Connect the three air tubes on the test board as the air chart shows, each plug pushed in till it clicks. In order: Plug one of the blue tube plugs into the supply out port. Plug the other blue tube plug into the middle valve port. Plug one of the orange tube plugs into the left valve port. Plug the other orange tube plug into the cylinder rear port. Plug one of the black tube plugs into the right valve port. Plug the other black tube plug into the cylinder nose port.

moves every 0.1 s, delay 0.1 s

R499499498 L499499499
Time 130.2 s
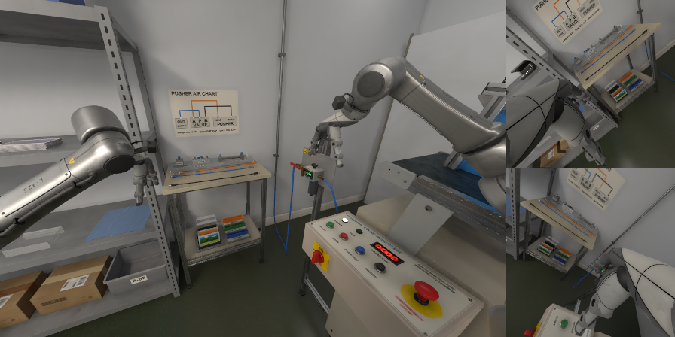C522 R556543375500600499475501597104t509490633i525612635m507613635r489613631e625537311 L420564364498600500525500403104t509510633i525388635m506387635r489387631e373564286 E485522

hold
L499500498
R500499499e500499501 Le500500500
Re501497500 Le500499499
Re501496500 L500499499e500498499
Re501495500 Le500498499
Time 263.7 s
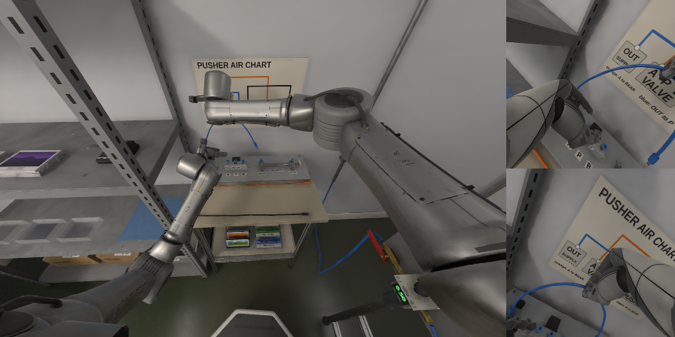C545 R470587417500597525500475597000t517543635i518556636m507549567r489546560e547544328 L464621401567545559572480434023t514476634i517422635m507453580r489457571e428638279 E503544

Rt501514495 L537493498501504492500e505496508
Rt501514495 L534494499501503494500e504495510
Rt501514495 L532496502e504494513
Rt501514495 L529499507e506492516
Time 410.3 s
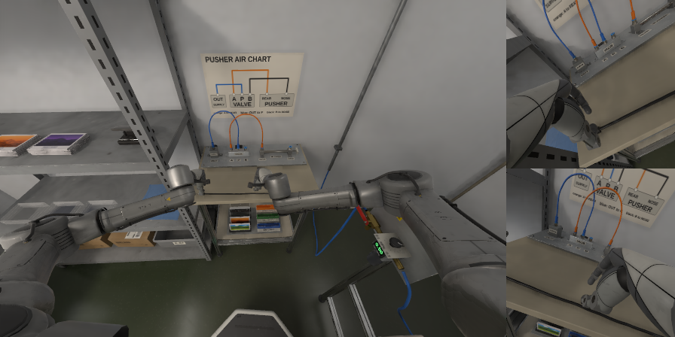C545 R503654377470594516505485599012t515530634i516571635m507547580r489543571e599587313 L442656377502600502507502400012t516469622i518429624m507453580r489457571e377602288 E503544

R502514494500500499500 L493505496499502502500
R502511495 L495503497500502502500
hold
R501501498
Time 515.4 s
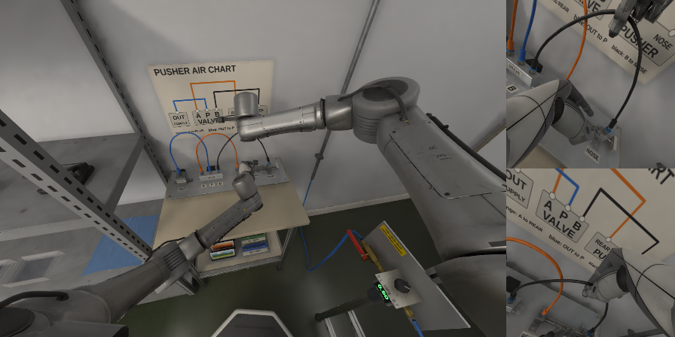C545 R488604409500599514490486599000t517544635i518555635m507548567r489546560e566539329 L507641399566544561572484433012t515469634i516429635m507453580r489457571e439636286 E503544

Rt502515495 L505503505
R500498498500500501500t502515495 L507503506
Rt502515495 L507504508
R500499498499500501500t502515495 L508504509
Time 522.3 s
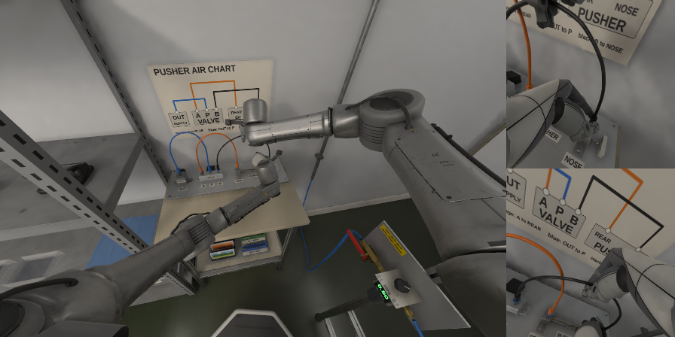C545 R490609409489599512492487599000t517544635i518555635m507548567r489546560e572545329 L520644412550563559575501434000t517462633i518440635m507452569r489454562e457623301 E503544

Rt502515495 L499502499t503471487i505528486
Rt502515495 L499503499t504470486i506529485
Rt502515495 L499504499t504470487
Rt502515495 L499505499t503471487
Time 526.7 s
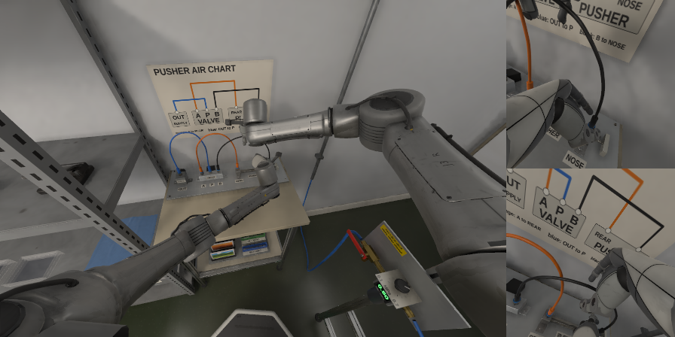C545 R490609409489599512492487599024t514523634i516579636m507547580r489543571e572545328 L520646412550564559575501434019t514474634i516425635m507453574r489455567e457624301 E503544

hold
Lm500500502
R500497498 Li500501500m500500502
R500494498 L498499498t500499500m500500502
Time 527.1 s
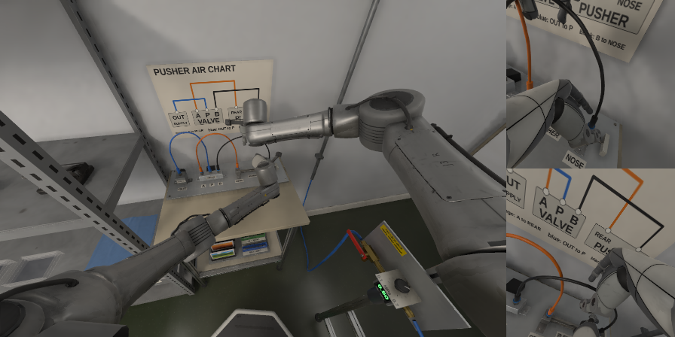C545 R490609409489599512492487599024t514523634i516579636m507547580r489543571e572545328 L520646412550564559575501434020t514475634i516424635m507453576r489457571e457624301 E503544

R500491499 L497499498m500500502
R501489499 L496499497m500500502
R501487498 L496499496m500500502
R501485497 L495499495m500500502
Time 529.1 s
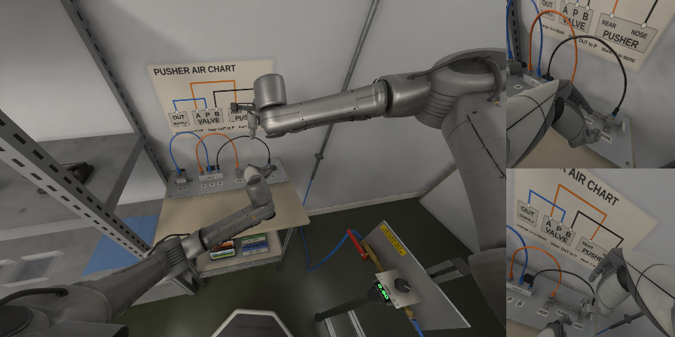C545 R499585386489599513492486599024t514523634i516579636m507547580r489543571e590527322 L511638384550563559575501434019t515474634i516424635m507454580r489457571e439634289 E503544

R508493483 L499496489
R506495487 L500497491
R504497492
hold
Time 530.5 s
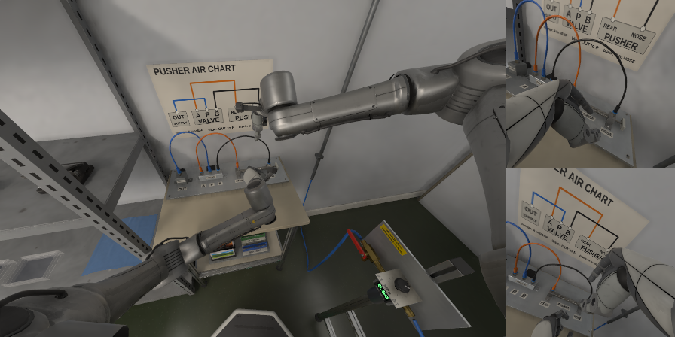C545 R502583380489599512492487599024t514523634i516579636m507547580r489543571e595523319 L511637380550564559575501434019t515474634i516424635m507454580r489457571e437635287 E503544

hold
hold
hold
hold
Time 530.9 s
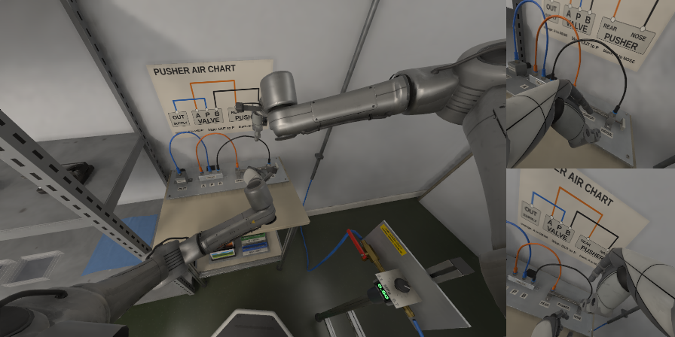C545 R502583380489599512492487599024t514523634i516579636m507547580r489543571e595523319 L511637380550564559575501434019t515474634i516424635m507454580r489457571e437635287 E503544

hold
hold
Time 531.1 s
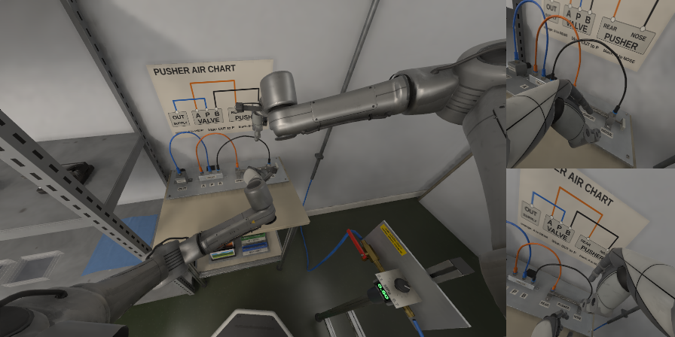C545 R502583380489599512492487599024t514523634i516579636m507547580r489543571e595523319 L511637380550564559575501434019t515474634i516424635m507454580r489457571e437635287 E503544

hold
hold
hold
hold
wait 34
done
